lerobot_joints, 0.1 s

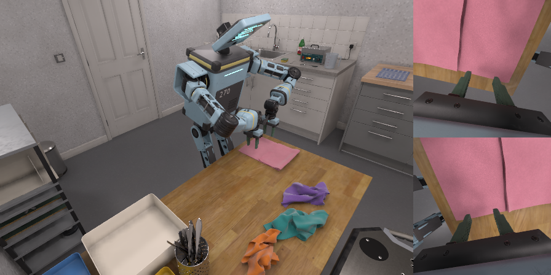R joints 83 16 -107 111 61 -78 12, 301 -19 823, 3 0 -100, 100 0 3, 49. L joints 85 43 -111 125 57 -72 0, 303 170 823, 3 0 -100, -100 0 -3, 49. Torso joints 493. Base. Camera 941 -1040 1651, -60 58 -54, 71 70 -4
{"right_j1.pos": 83.1, "right_j2.pos": 15.8, "right_j3.pos": -107.2, "right_j4.pos": 111.5, "right_j5.pos": 61.0, "right_j6.pos": -77.7, "right_j7.pos": 12.3, "right_grip.pos": 45, "left_j1.pos": 84.8, "left_j2.pos": 42.9, "left_j3.pos": -110.6, "left_j4.pos": 125.0, "left_j5.pos": 56.5, "left_j6.pos": -72.1, "left_j7.pos": 0.4, "left_grip.pos": 44, "t1.pos": 492.5, "forward.pos": 0.0, "left.pos": 0.0, "turn_left.pos": 0.0}

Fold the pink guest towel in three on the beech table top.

{"right_j1.pos": 82.3, "right_j2.pos": 15.7, "right_j3.pos": -107.1, "right_j4.pos": 113.5, "right_j5.pos": 61.4, "right_j6.pos": -78.6, "right_j7.pos": 14.0, "right_grip.pos": 45, "left_j1.pos": 84.0, "left_j2.pos": 43.6, "left_j3.pos": -110.9, "left_j4.pos": 127.4, "left_j5.pos": 56.5, "left_j6.pos": -72.9, "left_j7.pos": 1.6, "left_grip.pos": 44, "t1.pos": 492.5, "forward.pos": 0.0, "left.pos": 0.0, "turn_left.pos": 0.0}
